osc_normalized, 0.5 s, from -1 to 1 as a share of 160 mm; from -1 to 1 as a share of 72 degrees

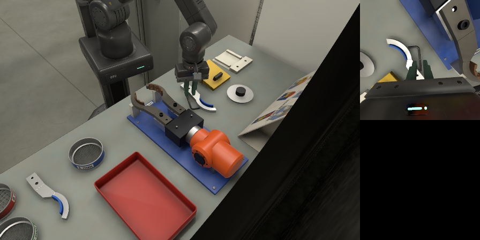R 477 124 59, -1 -2 -100, -32 -95 2, 16. Base. Camera 1059 -277 723, -55 34 -76, 51 86 2

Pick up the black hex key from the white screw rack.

[0.007, 0.000, -0.157, 0.011, -0.003, 0.007, 0.71, 0.000, 0.000, 0.000]
